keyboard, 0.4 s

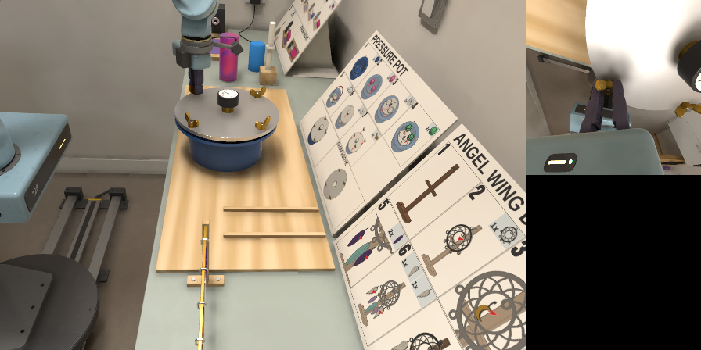R -114 411 853, 1 100 0, 60 0 -80, 13. Base. Camera 549, 5 60 79, 100 -8 0

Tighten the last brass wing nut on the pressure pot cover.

> a1 f1 s1 e16 x13
